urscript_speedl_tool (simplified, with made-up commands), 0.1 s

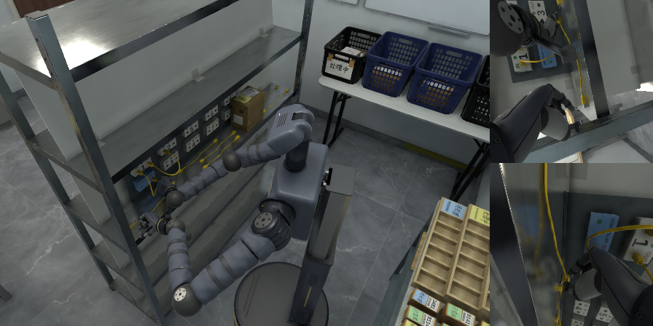R -337 1223 1094, 22 56 80, -94 -8 33, 1, tips 15 34 124, 16 55 125, 7 45 63, -9 41 57, -22 41 52. L -415 1197 809, -80 58 -19, 23 0 -97, 13, tips 15 -27 124, 15 -67 126, 6 -44 74, -10 -40 66, -21 -39 60. Base. Camera 1266, 1 70 71, 100 -1 0

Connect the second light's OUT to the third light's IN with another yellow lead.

right: speedl(in_tool([0.009, 0.006, -0.017, -0.51, 0.01, -0.41]), a=5)
right: rq_move(255)
right: set_thumb([0.000, 0.000, 0.000])
right: set_index([0.000, 0.000, 0.000])
right: set_middle([0.000, 0.000, 0.000])
right: set_ring([0.000, 0.000, 0.000])
right: set_little([0.000, 0.000, 0.000])
left: speedl(in_tool([-0.001, -0.056, 0.038, -0.16, 0.01, -0.11]), a=5)
left: rq_move(220)
left: set_thumb([0.000, 0.000, 0.000])
left: set_index([0.000, 0.000, 0.000])
left: set_middle([0.000, 0.000, 0.000])
left: set_ring([0.000, 0.000, 0.000])
left: set_little([0.000, 0.000, 0.000])
set_base([0.000, 0.000, 0.00])
